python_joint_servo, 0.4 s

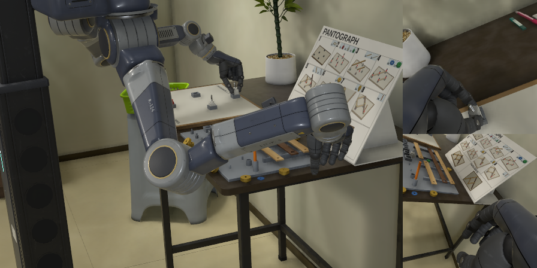R joints 90 51 -44 73 91 -109 -66, 354 -472 129, 6 30 -95, 70 66 26, 20, tips 15 30 124, 21 64 126, 4 64 125, -12 65 122, -28 67 109. L joints 53 63 -65 46 85 -55 -20, 641 387 44, 2 -32 -95, -100 7 -5, 3, tips 17 -33 125, 17 -58 126, 7 -45 63, -10 -43 56, -22 -42 51. Torso joints 505. Base. Camera -366 -1489 629, 40 86 -33, 90 -44 -6
right.servo_j([1.568, 0.887, -0.764, 1.273, 1.593, -1.897, -1.147])
right.gripper.move(0.020)
right.move_thumb(0.015, 0.030, 0.124)
right.move_index(0.021, 0.064, 0.126)
right.move_middle(0.004, 0.064, 0.125)
right.move_ring(-0.012, 0.065, 0.122)
right.move_little(-0.028, 0.067, 0.109)
left.servo_j([0.919, 1.100, -1.136, 0.805, 1.479, -0.958, -0.354])
left.gripper.move(0.003)
left.move_thumb(0.017, -0.033, 0.125)
left.move_index(0.017, -0.058, 0.126)
left.move_middle(0.007, -0.045, 0.063)
left.move_ring(-0.010, -0.043, 0.056)
left.move_little(-0.022, -0.042, 0.051)
torso.move(0.505)
base.move(0.000, 0.000, 0.000)

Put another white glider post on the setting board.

right.move_thumb(0.015, 0.029, 0.124)
right.move_index(0.021, 0.064, 0.125)
right.move_middle(0.004, 0.065, 0.125)
left.servo_j([0.926, 1.095, -1.137, 0.813, 1.474, -0.957, -0.348])
left.gripper.move(0.000)
left.move_thumb(0.019, -0.052, 0.118)
left.move_index(0.019, -0.040, 0.119)
left.move_ring(-0.010, -0.043, 0.055)
